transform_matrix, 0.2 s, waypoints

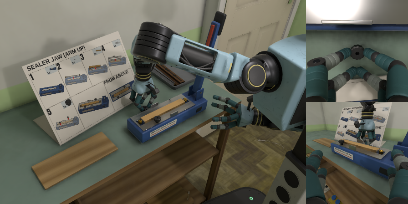R 206 196 92, 56 83 -2, 83 -56 1, 112, tips 19 -66 131, 19 66 131, -19 66 131, -19 -66 131. L 410 406 33, 0 0 -100, -26 97 0, 18, tips 18 18 130, 19 -17 130, -19 -6 127, -19 5 127. Base. Camera -430 750 757, 71 -33 -62, -39 -92 4
right matrix: 0.004 0.831 0.557 0.206 0.016 -0.557 0.831 0.196 1.000 0.005 -0.016 0.092; gripper: 0.112; thumb: 0.019 -0.066 0.131; index: 0.019 0.066 0.131; middle: -0.019 0.066 0.131; ring: -0.019 -0.066 0.131
left matrix: -0.966 -0.257 0.002 0.410 -0.257 0.966 -0.002 0.406 -0.001 -0.002 -1.000 0.033; gripper: 0.018; thumb: 0.018 0.018 0.130; index: 0.019 -0.017 0.130; middle: -0.019 -0.006 0.127; ring: -0.019 0.005 0.127
base: 0.000 0.000 0.000

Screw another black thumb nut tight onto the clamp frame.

right matrix: 0.002 0.831 0.557 0.206 0.016 -0.557 0.831 0.196 1.000 0.007 -0.015 0.092
left matrix: -0.964 -0.265 0.001 0.411 -0.265 0.964 -0.003 0.405 0.000 -0.003 -1.000 0.060; gripper: 0.004; thumb: 0.018 0.004 0.125; index: 0.019 0.006 0.120; middle: -0.019 0.005 0.122; ring: -0.019 -0.005 0.122
